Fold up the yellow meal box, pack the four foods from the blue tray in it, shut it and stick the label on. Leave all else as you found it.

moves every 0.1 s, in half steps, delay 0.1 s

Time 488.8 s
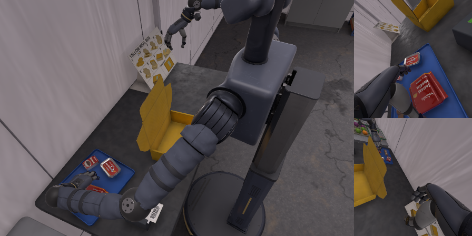C547 R495651517503600496402502478045t515517624i521577625m504577625r488577621l472579609e596599533 L398734357487599504471500404096t515521618i521385619m504384620r488384616l472387596e466663318

L500538500
L500530498
L501522498
hold
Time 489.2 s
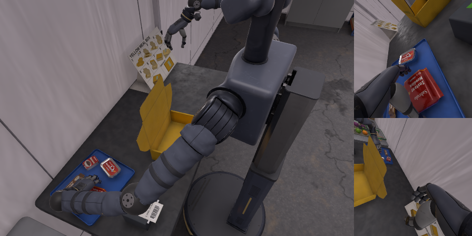C547 R495651517503600496402502478045t515517624i521577625m504577625r488577621l472579609e596599533 L398741357487599504471500404096t515521618i521385619m504384620r488384616l472387596e465665322

L500504500
L500500500
hold
hold
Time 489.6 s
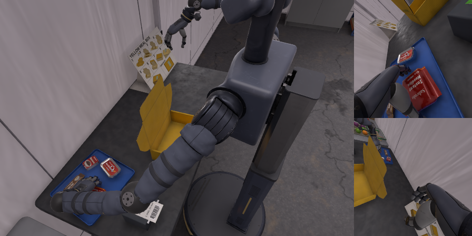C547 R495651517503600496402502478045t515517624i521577625m504577625r488577621l472579609e596599533 L398742357487599504471500404096t515521618i521385619m504384620r488384616l472387596e465666323

Lt500497502i500503502m500504502r500505503l500504503
Lt500489506i500511506m500512506r500512505l500510507
Li500511506r500512505
Lt500490504i500511504m500511503r500511503l501510506
